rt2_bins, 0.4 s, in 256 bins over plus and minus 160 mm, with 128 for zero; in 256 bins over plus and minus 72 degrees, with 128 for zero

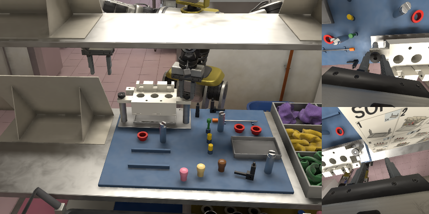R 491 -201 1111, 0 0 -100, 34 -94 0, 54. L 404 115 1029, 0 0 -100, 7 -100 0, 29. Base. Camera 1380 448 1637, -77 -35 -54, -40 91 -2

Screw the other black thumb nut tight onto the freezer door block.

0 128 128 128 128 128 128 130 128 128 128 128 128 55 198 128 128 128
